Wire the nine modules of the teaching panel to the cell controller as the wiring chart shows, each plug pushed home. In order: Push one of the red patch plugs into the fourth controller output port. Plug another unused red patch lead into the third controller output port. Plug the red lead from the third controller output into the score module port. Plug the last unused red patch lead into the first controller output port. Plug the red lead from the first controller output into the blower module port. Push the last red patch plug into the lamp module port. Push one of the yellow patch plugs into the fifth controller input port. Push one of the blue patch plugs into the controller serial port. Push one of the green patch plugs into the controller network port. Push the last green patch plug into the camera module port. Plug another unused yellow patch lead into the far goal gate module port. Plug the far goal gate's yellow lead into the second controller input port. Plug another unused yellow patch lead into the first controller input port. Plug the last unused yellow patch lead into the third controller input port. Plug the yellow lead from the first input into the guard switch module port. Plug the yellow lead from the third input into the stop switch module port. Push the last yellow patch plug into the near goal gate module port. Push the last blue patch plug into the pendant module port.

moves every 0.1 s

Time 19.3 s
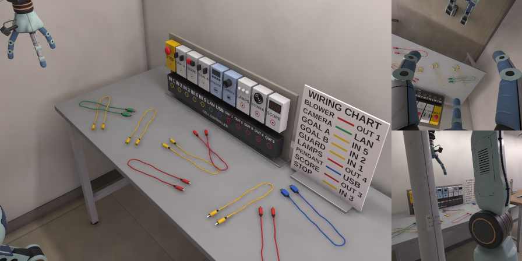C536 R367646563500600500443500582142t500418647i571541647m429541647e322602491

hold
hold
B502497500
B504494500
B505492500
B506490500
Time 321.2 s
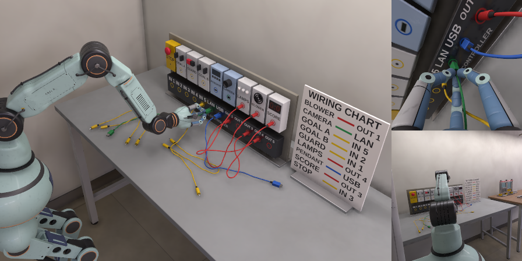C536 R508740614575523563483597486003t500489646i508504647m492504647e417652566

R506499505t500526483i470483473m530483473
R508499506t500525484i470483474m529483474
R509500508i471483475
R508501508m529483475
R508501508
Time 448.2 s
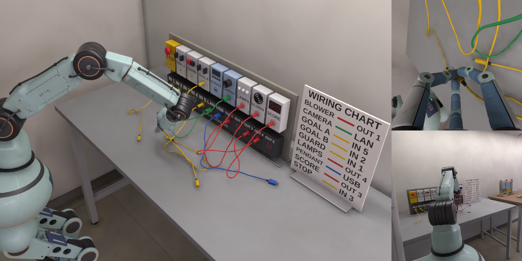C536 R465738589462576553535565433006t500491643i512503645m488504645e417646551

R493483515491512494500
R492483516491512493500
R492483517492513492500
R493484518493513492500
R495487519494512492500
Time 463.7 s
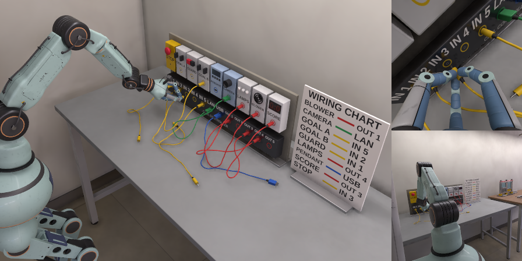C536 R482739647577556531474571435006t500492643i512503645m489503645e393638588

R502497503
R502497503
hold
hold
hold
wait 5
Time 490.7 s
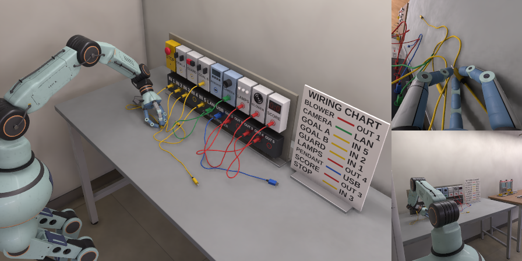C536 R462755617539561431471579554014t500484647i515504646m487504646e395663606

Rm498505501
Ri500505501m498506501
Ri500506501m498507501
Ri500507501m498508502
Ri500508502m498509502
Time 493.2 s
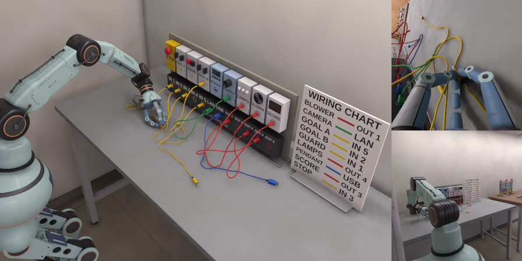C536 R462754616539561431470579554006t500492644i512504646m489504645e395662605

R500487500
R500485500
R500484500m511498495
R500489500i489497494
hold
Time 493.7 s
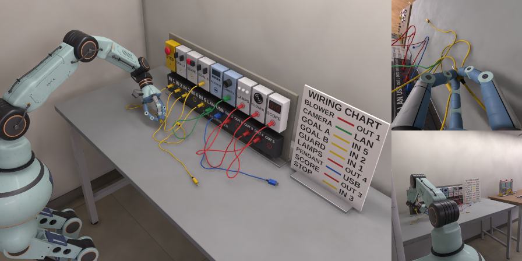C536 R462747616539562431470579554006t500492645i512503646m489504645e394657604

hold
hold
R500495500499498500500
R500490501499495500500i488498495
R500488503499491500500
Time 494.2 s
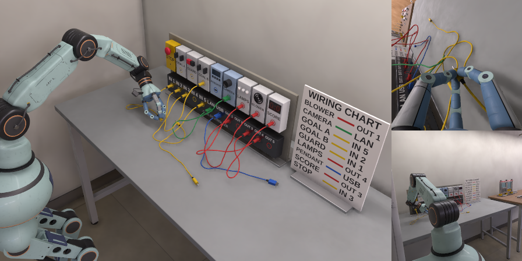C536 R462744616541561432469579552006t500491645i512503645m489504645e393655603

R499489504498488500500
R498488506497485500500t500501500i488498494m512498494
R498489506497484501500t499500500
R498489506497483501500
R499488506497483500500
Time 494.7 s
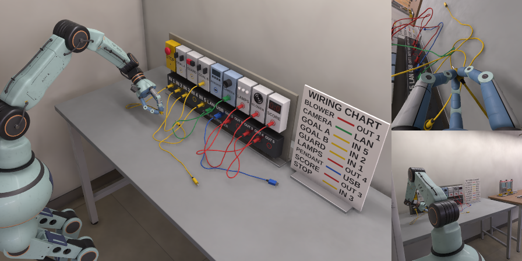C536 R462738620558558443455581537006t500491645i512503645m489504645e388645601

R500488506497483500500
R500488505497482501500
R499488505497482501500
R498488506497483501500
R498487507497483501500
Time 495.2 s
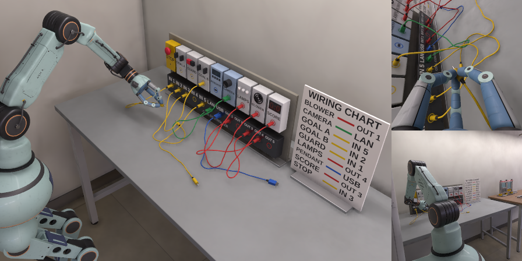C536 R462731623573556462445582516006t500491645i512503645m489504645e382635595

R499487507497483501500i488498494
R500486506498483501500
R500486506498482500500
R501486506497482500500
R503487505497482500500
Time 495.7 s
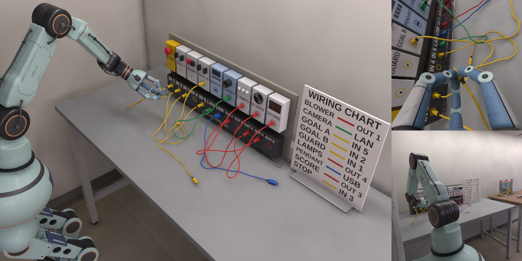C536 R462724628582556485443582492006t500491645i512503645m489504645e378626587

R508489504496483500500
R512491503496483500500i487498494
R516491504496483500500
R518491504495483499500
R518491504494483499500m513499494
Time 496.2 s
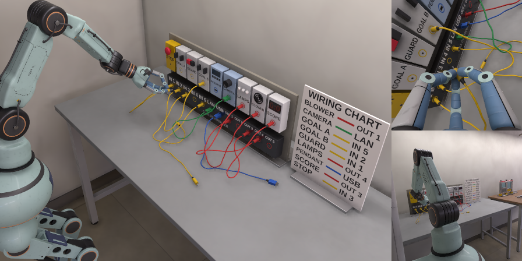C536 R469718631583555507450580468006t500491645i512503645m489504645e378621580

R518491504494483499500
R518491504494484498500
R517491504493484498500m512498494
R518491504493484498500t500504498i491498496m509497496
R518491505493485498500
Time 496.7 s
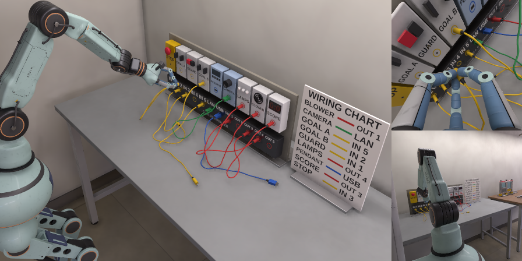C536 R479714634580555525466576444005t500492645i512503645m489504645e381620575

R518494507494489499500t500503498i490498496
R518496511495492499500
R516497511t500501499i490498495
R513498509m510498495
R507499505
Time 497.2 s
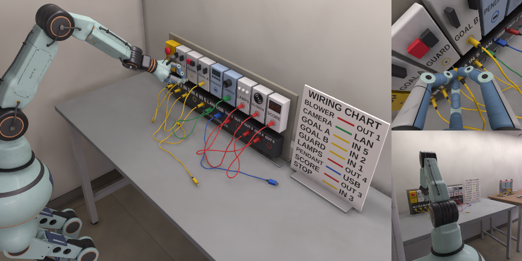C536 R487712638577556531474571435005t500493644i512503645m488504645e385624576

R502500502
hold
hold
R500500501500499500500t500501500
hold
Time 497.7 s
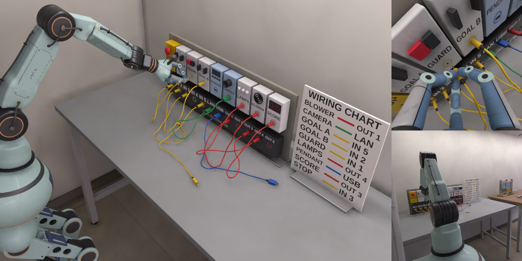C536 R488712639577556531475572435005t500493644i512503645m489504645e386624576

R500500500m511499495
hold
Ri490499495
hold
Ri489499495
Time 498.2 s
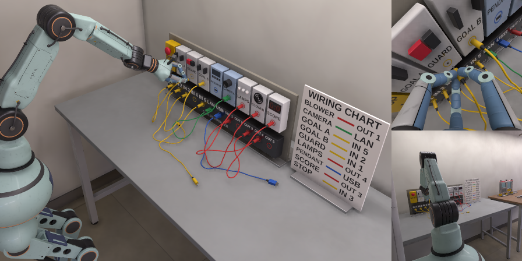C536 R488712639577556532475572435005t500493644i512503645m489504645e386624576

hold
R502498502500499499500
R503497504
R504497504501499499500
R503496504
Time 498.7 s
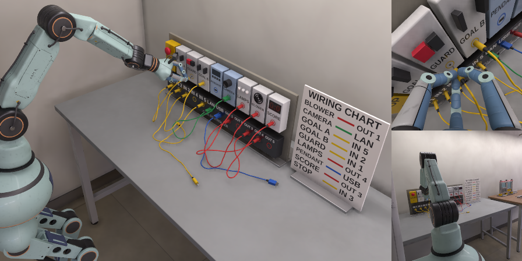C536 R489711641577555533477572435005t500493644i512504645m489504645e386624576

Rt500499500m511499495
R500499501500499500500
hold
Rt500502499i491498496m509497496
hold
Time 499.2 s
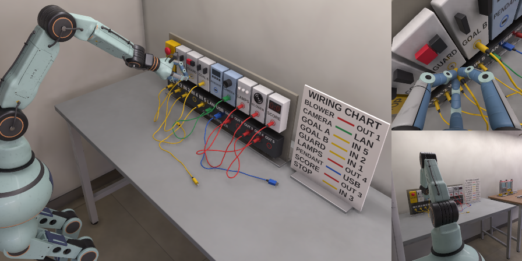C536 R489710641577554534478572435005t500492644i512503645m489504645e386624576

hold
hold
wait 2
Rm509498495
hold
hold
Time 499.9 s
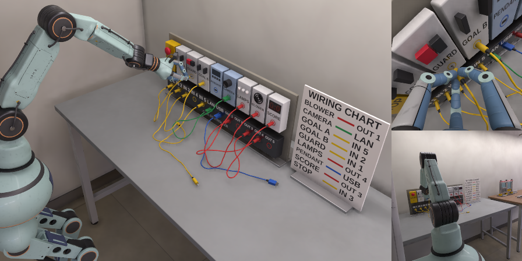C536 R489710641577554534478572435005t500493644i512503645m489504645e386624576

R501502501i490498496
R501503503
R501503503
R501503502m510499496
R502502502
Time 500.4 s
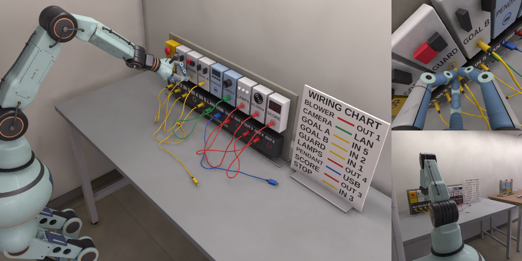C536 R490711642577554534478572435005t500493644i512504645m489504645e387625577

R503500502
R502500502
hold
hold
hold
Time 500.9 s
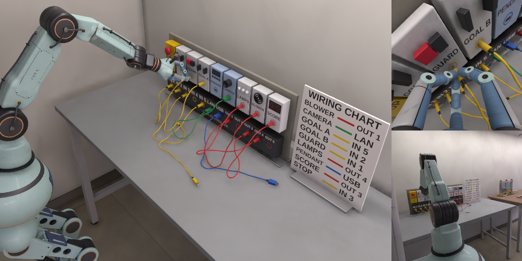C536 R490711643577554534477572435004t500494643i511504645m488504645e387626578

R502500502i489496494m512498494
R503499502t500502499
R504499503i489495494
R504500503
R504501503
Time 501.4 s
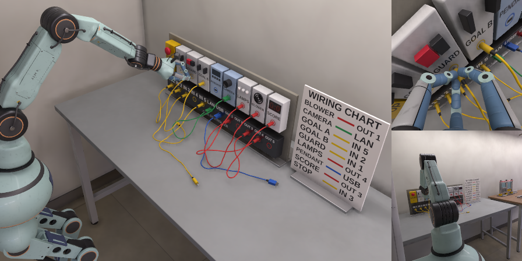C536 R491711643577554534477572435004t500494643i511504645m489504645e388626578

Ri488496494
R503501503t500501500
hold
R503501502
hold
hold
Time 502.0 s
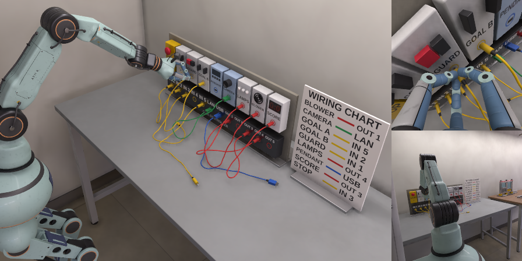C536 R491711643577554534477572435003t500495643i511504645m489505645e388627578

R502501501
R501501501i491497496m509498496
R501501500i497499499m503499499
R501501499501500499500t500499500i501501500m499501500
R500502498503498496500t500497500i503502500m497502500
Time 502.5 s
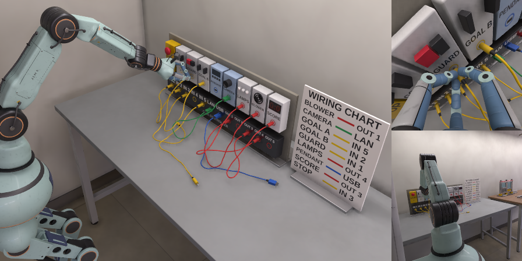C536 R491711643578553535479574436006t500494643i513504645m488505645e388626578

R499503496505497493500t500500499i499500500m501500500
R498503496507495492500t500499500i501501500m500501500
R497503496508494491500t500490501i506505500m494505500
R496504495508495491500t500485502i508508500m491508500
R496504495509495491500t500484502i507507501m491508501
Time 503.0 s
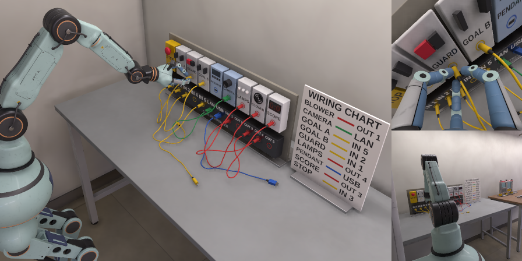C536 R490712641581535547496583445024t500481645i519509645m481510645e390627577

R497503495509494491500t500492502i503504501m497503501
R497503494508494490500t500498501
R497502496506496493500
hold
hold
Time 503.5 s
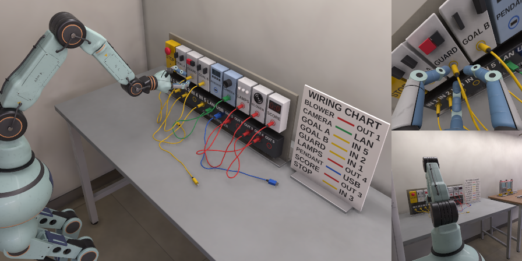C536 R488713639581521556509588454030t500477646i520512646m480512646e394630576

Rt500501500i499499500
Rt500504500i496498500m503498500
R501500501
Rt500504500i496498500
Rt500504500i496498500m503498500
Rt500504500i496498500m503498500
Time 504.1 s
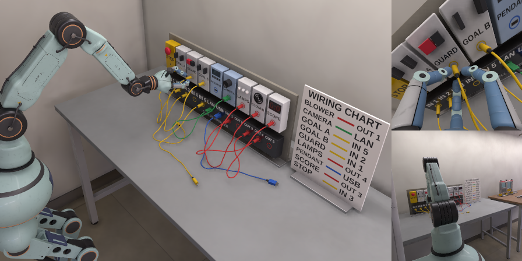C536 R489713640581521556509588454021t500482646i516509646m483510646e394631576

Rt500504500i496498500m503498500
Rt500504500i496498500m503498500
Rt500504500i496498500m503498500
Rt500504500i496498500m504498500
Rt500504500i496498500
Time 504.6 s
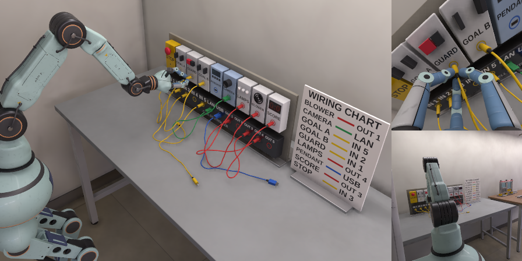C536 R489713640581521556509588454010t500487646i511507647m487507646e394630576

Rt500499500i500499500m504498500
R501501501i501500500m504498501
R503501503m504498500
R505500504t500507497i491495495m506497496
R506500505i491495496
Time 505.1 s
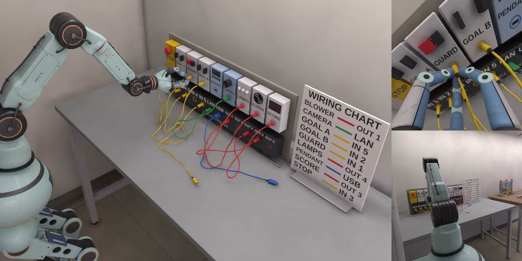C536 R489713640581521556509588454008t500487646i511506647m491505646e394631577

R507500506
R507500506m506496497
R508500507t500506498i490493495m507495496
R508500507i489492495m508495496
R507501506t500508497i488492494m509494496
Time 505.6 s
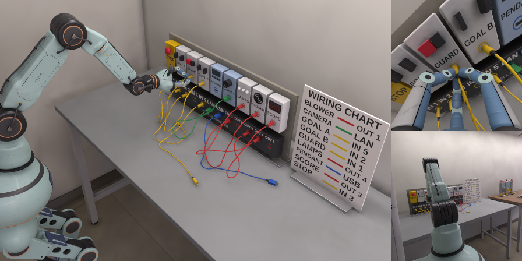C536 R491713641581521555509588454007t500489646i510507646m490506645e395632577

Rt500509496i487492493m510494495
Rt500510495i486491492m511493494
Ri485490491m512493493
Rt500511494m513492492
Rt500512494i483489490m514491492
Ri482488489m515491491
Rt500513493i481488488m516490490
R505501504t500514492i480487487m517490489
R501501501
R498501499t500515492i479486486m518489488
R498501499
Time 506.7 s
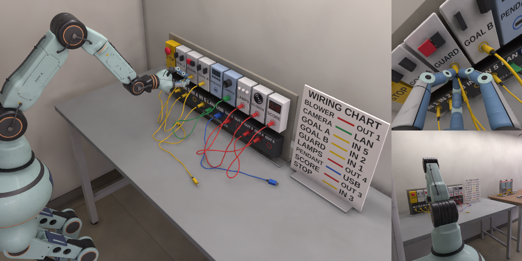C536 R490713641581521555509588454005t500489646i509506646m492505645e395631577

Rt500516491
Rt500513493i484490490m513493492
Rt500510495i487492493m510495495
Rt500506497i492495496m504498498
hold
Rt500505497i493495496m504498498
Rt500502498i497498497m501500499
R500500500t500495499i504502499m494504500
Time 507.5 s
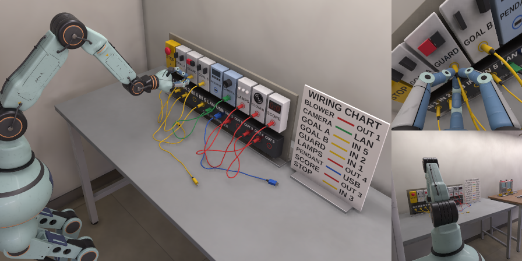C536 R490713641581521555509588454007t500488647i510506647m491505645e395631577

Rt500490500i509505500m489506501
Rt500489500i510506500m489507501
Rt500493501
Ri504502500m497502501
hold
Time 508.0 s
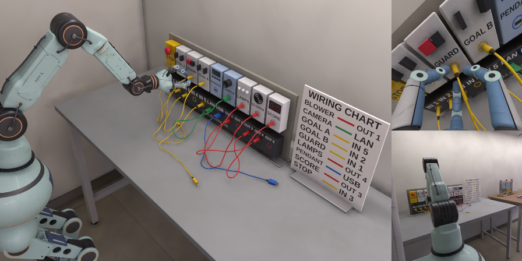C536 R490713641581521556509588454030t500477647i520512646m480512646e395631577

hold
R496497497
R491493493
R485490488499500501500
R482490485496500502500t500501500i499500501
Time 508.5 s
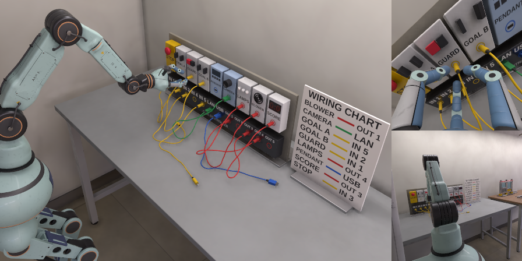C536 R485710637580522555508588453030t500477647i520512646m480512647e391627575

R484493485492500504500
R487497485489499506500t500502500i499500500m501499500
R489500486488499508500t500501500
R490501487487499509500i499499500
R490501488487499509500
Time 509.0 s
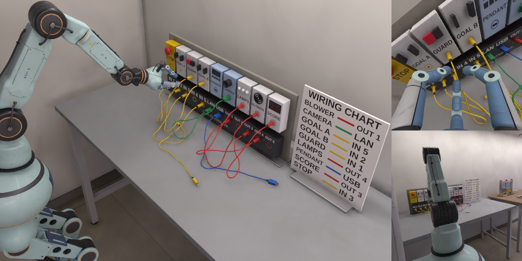C536 R478709629575543550499576435028t500478647i519511647m481511647e382618568

R490501488488499508500i499499500
R490502488488498508500
R491502489488498509500t500501500m501500500
R491501489488498510500
R490502488488497510500t500502499i498499499m502499499
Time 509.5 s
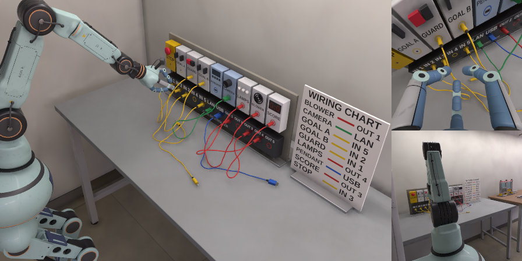C536 R472711622565565540491559420026t500479647i518511647m482511647e376613564

R489503487487497510500t500501500i499500500m501499500
R490504487486496511500t500501499i499499499m501499499
R491506488487496512500t500500501i499500500m501500500
R493509490489496512500t500501500i499499500m501500500
R495512491489496512500t500504498i495497498m505497498
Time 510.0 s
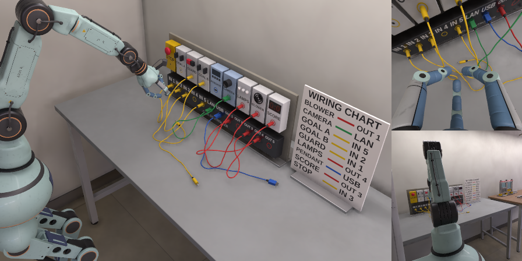C536 R467715615546585527487536408023t500481647i517510646m483510646e375613563

R496515492489496513500t500501499i501500500m499500500
R496517493490496513500i500500501m500500501
R496518493490496513500i501501501m499501501
R497518493491496513500t500502499i496498498m504498498
R497518493491496513500t500498501i499500500m501500500
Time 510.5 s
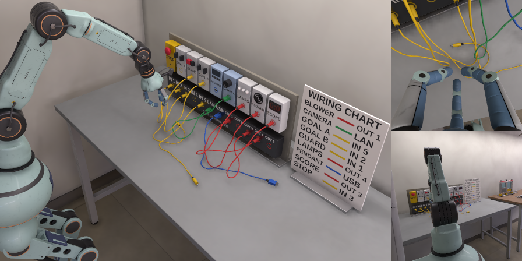C536 R464725611522597512488515402018t500482645i515509645m485509646e384619567

R497518493491496513500t500500501i501500500m499500500
R497519493492496513500t500498501i502501501m498501501
R498525494493496512500t500503499i496498499m504498499
R499531496495497510500t500501500i500500501m500500501
R499532498497498506500t500504499i496498499m504498499
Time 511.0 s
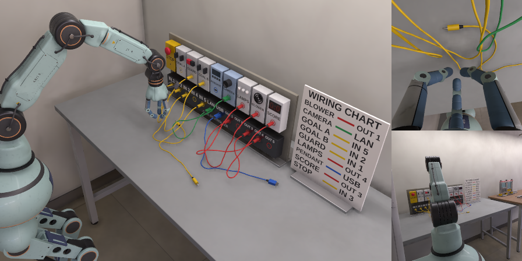C536 R462739608501600500494500400017t500483646i514508646m486508646e395629572

R499529500t500499501i502501501m498501501
R500522500
R500516500
R500508500
hold
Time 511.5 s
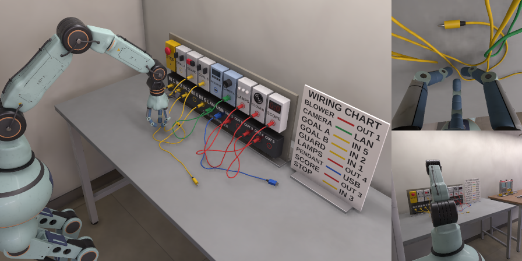C536 R462748608500600500494500400020t500482647i515509647m485509647e399634574

hold
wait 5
R500505506500496500500t500501500i499499500m501499500
R500510511500493500500t500504499i495497498m505497498
R500512508500495500500t500501500i499499500m501499500
R500512503
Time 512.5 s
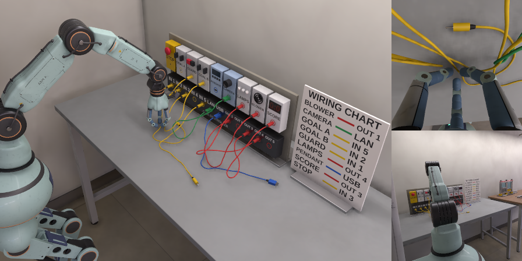C536 R462751611500600500501500400014t500484646i513507646m487507646e401637576

R500511500t500499500
R500508499
R500506499
R500504500
hold
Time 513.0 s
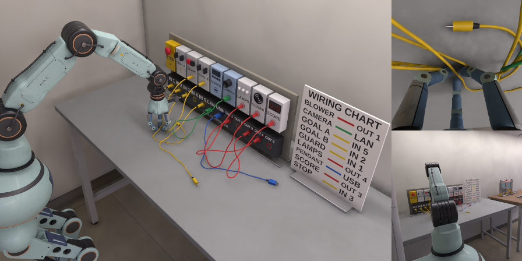C536 R462755610500600500501500400016t500483646i514508646m486508647e402639577

hold
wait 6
Rt500504500i496498500m504498500
R500501500
Rt500504500i496498500m504497500
R500501499t500504500i496498500m504497500
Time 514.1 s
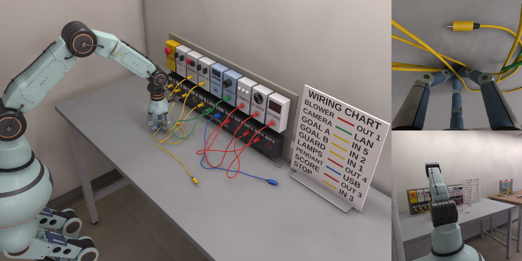C536 R462755610500600500501500400008t500487646i510506647m490506647e402639577

Rt500504500i496498500m504498500
R500501500t500504500i496498500m504498500
Rt500504500i495497500m505498500
Rt500505500m505497500
Rt500505500i494497499m506497499
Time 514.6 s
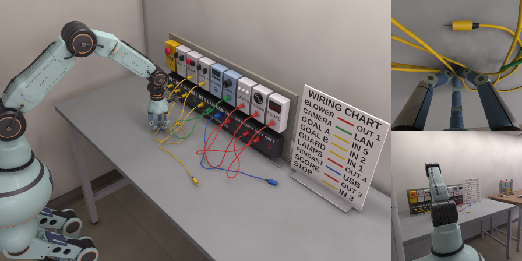C536 R462755610500600500501500400001t500492647i508504648m492504648e402639577

Rt500506500i493496499m507496499
Rt500507499i497498498m504498498
Rt500504498i494497497m507497497
Rt500508496i489494494m512494494
hold
R500500499
